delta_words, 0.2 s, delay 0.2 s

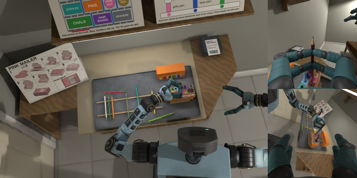R 328 1411 506, -87 45 20, -5 -49 87, 112, tips 19 -66 131, 19 66 131, -19 66 131, -19 -66 131. L 113 1498 640, 86 0 51, 51 0 -86, 0, tips 19 8 108, 19 -6 107, -19 -6 108, -19 7 109. Base. Camera 1729, -10 92 38, 99 10 0

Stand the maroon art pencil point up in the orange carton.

R right 0 tipaway 0i500500500m500500500r500500499 L left 1 down 7 away 1t500495496i500507494m500507495r500490491 B500500500
